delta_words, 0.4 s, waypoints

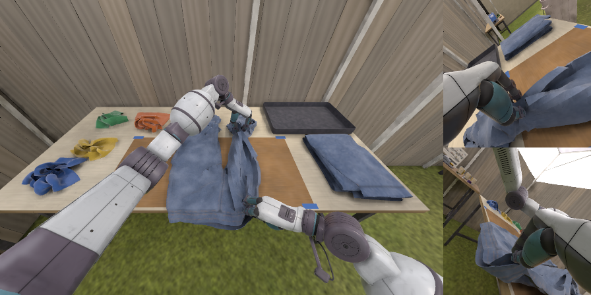R 92 511 204, -46 79 39, -76 -58 29, 0, tips 19 48 154, 26 63 155, 5 61 155. L 102 486 625, 4 100 1, -100 4 -1, 5, tips 23 -40 153, 32 -65 155, 6 -65 154. Base. Head 0 45. Camera 1390, 0 71 71, 100 0 0

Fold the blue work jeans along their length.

R up 1 tipaway 0t505528489i503480491m502491495 L left 7 up 7 away 1 tipaway 0 close 5t502472490i497517493m501509496 B500500500 E500500
